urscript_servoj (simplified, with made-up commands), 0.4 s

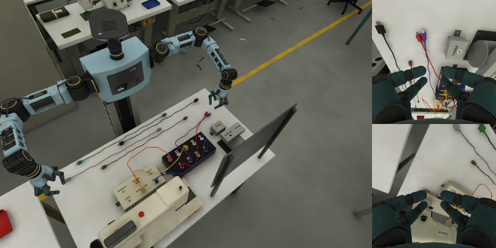R joints 94 101 -82 98 100 -89 -127, 389 -520 297, 21 15 -97, -57 82 0, 20, tips 19 -19 109, 19 18 108, -19 21 131, -19 -21 131. L joints 62 93 -73 101 -73 75 10, 392 424 178, 2 -31 -95, 100 8 0, 24, tips 19 20 109, 19 -20 109, -19 -22 131, -19 21 131. Torso joints 760. Base. Camera 959 -329 1306, -41 38 -83, 61 79 6
right: servoj([1.6366, 1.7653, -1.4380, 1.7151, 1.7469, -1.5566, -2.2139])
right: rq_move(209)
right: set_thumb([0.019, -0.019, 0.109])
right: set_index([0.019, 0.018, 0.108])
right: set_middle([-0.019, 0.021, 0.131])
right: set_ring([-0.019, -0.021, 0.131])
left: servoj([1.0742, 1.6158, -1.2731, 1.7680, -1.2719, 1.3076, 0.1675])
left: rq_move(201)
left: set_thumb([0.019, 0.020, 0.109])
left: set_index([0.019, -0.020, 0.109])
left: set_middle([-0.019, -0.022, 0.131])
left: set_ring([-0.019, 0.021, 0.131])
set_torso([0.760])
set_base([0.000, 0.000, 0.0000])

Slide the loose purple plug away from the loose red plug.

right: servoj([1.6363, 1.7641, -1.4382, 1.7147, 1.7459, -1.5562, -2.2132])
right: rq_move(208)
right: set_index([0.019, 0.018, 0.109])
left: servoj([0.9537, 1.6677, -1.3893, 1.7097, -1.2826, 1.1123, 0.0190])
left: rq_move(202)
left: set_middle([-0.019, -0.022, 0.132])
